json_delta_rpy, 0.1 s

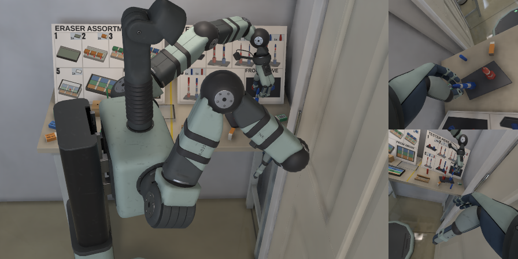R 373 -74 230, -34 24 -91, 65 76 -4, 81, tips 13 -10 103, 18 89 104, 3 89 105, -11 90 102. L 560 364 124, -8 26 -96, -28 92 27, 15, tips 12 -26 104, 20 -53 105, 5 -53 105, -9 -34 55. Base. Camera -111 -895 1158, 25 71 -66, 96 -29 4

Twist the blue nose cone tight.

{"left": {"rotation": {"roll": 0.3, "pitch": 0.0, "yaw": 11.8}}}
